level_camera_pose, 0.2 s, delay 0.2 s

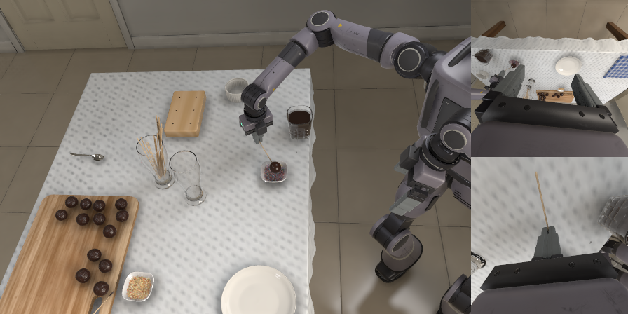R -69 1145 965, -3 100 9, 92 -1 40, 1. L 241 821 527, -33 94 9, -28 0 -96, 94. Camera 1968, -10 78 61, 99 12 0
R483786491497600509592499540001 L560705382467594509472500404094

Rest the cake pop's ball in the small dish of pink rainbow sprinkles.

R483788491497600509592499540000
